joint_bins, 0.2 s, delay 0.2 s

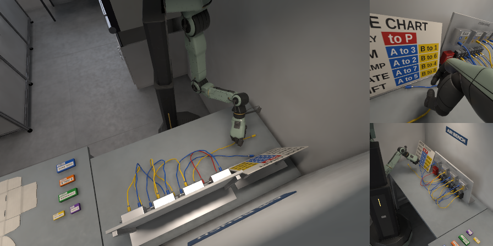R joints 56 5 117 -22 -88 67, 328 -463 984, 35 -14 -93, -50 -86 -5, 5, tips 22 39 129, 24 74 131, 8 52 89, -13 48 79. Torso joints 739. Base. Camera -51 -854 1968, 4 48 -87, 99 -10 -1

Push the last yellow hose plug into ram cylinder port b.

121 124 120 140 147 113 10 128 128 128 128 128 128 128 128 128 128 128 128 128 128 128 128
